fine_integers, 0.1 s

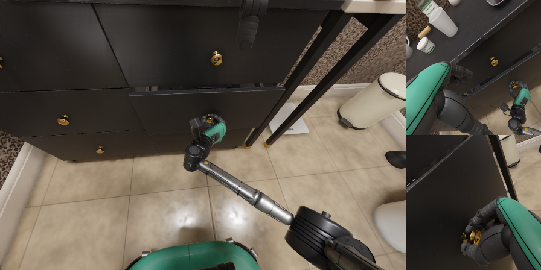R 655 -119 481, 90 8 -43, 9 -100 0, 20, tips 16 24 124, 21 55 125, 3 63 125, -12 55 122, -28 57 109. L 492 -70 906, 0 0 -100, -100 0 0, 96, tips 15 12 123, 21 -106 124, 4 -106 125, -13 -107 122, -28 -104 102. Base. Head -8 30. Camera 300 -12 974, 49 -12 -86, -12 -99 7
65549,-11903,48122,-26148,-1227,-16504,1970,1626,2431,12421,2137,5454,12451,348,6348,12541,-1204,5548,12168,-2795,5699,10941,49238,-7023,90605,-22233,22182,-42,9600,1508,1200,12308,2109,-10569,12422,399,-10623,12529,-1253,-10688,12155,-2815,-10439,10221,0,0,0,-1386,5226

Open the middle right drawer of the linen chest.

62506,-12252,47966,-26224,-1157,-16496,487,1791,5355,11436,1953,4133,11866,396,5453,12149,-1205,5540,12170,-2787,5694,10942,49206,-7067,90634,-22229,22175,-40,9600,1508,1200,12308,2109,-10569,12422,399,-10623,12529,-1253,-10688,12155,-2814,-10439,10221,3,5,5,-1384,5226
